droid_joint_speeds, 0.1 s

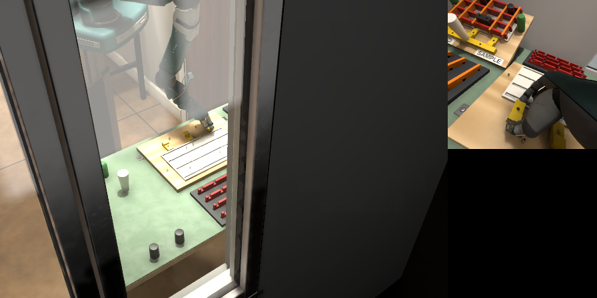R joints 1 75 127 -65 38, 446 28 28, 21 37 -91, 87 -50 -1, 29, tips 15 15 124, 15 74 125, 6 44 69. Torso joints 838. Base. Camera 1104 -1374 1257, -29 69 -66, 92 39 1

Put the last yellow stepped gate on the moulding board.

[0.00, 0.08, -0.06, -0.01, 0.00, 0.86, 0.000, 0.000, 0.000, 0.000, 0.000, 0.000, 0.000, 0.000, 0.000, 0.000, 0.000, 0.000, 0.00]
